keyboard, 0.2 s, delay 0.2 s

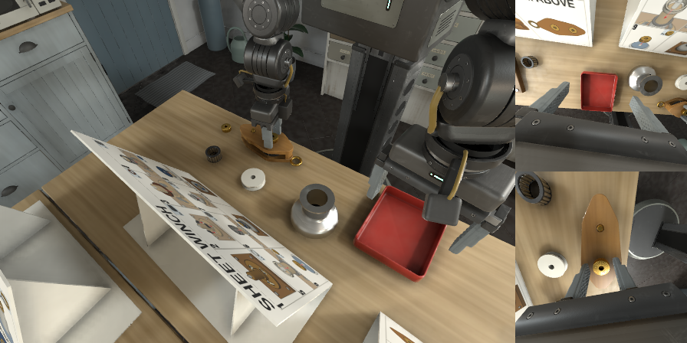R -1 489 506, 0 100 0, 43 0 90, 42. L 187 353 197, 0 100 0, -69 0 73, 110. Base. Camera 546, -6 78 63, 100 8 0

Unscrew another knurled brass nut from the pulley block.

R> d1 e23
